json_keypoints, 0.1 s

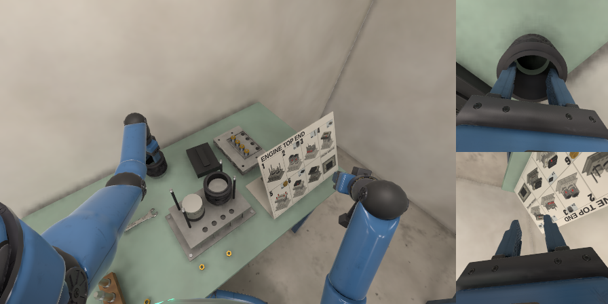R 489 -271 328, 67 -9 -74, 14 99 1, 40. L 614 442 97, -1 0 -100, 27 96 0, 53. Base. Camera 106 13 881, 61 10 -79, 17 -99 0
{"right": {"points": [408.5, -260.2, 417.2, 484.4, -300.6, 328.2, 492.7, -241.5, 328.6]}, "left": {"points": [614.9, 442.2, 216.8, 623.9, 477.4, 96.8, 604.6, 407.3, 96.8]}, "base": [0.0, 0.0, 0.000]}

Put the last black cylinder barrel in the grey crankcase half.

{"right": {"points": [408.1, -260.7, 417.5, 484.0, -301.0, 328.6, 492.3, -241.9, 329.0]}, "left": {"points": [615.1, 442.3, 230.3, 626.7, 486.7, 110.3, 602.3, 398.2, 110.3]}, "base": [0.0, 0.2, 0.000]}
